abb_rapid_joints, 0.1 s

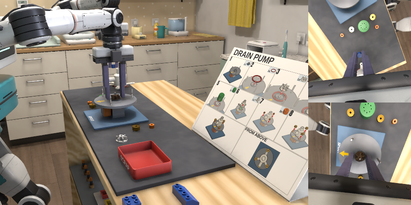R joints 106 12 -99 71 -73 90 -53, 522 -42 99, 0 0 -100, 93 36 0, 42. L joints 114 35 -99 85 -71 97 -41, 500 190 157, 0 0 -100, -100 0 0, 14. Torso joints 304. Camera 613 -1081 416, 4 95 -32, 100 -4 0
T_ROB_R: MoveAbsJ [106.4,12.1,-99.2,71.3,-73.0,89.7,-53.3], vmax, fine, tool0;
T_ROB_R: g_MoveTo 41.7;
T_ROB_L: MoveAbsJ [114.2,35.1,-99.1,85.0,-70.8,96.8,-40.5], vmax, fine, tool0;
T_ROB_L: g_MoveTo 14.4;
Set_torso [303.7];

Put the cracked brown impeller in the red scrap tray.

T_ROB_R: MoveAbsJ [106.4,12.2,-99.2,71.4,-73.0,89.7,-53.3], vmax, fine, tool0;
T_ROB_R: g_MoveTo 37.7;
T_ROB_L: g_MoveTo 0.0;
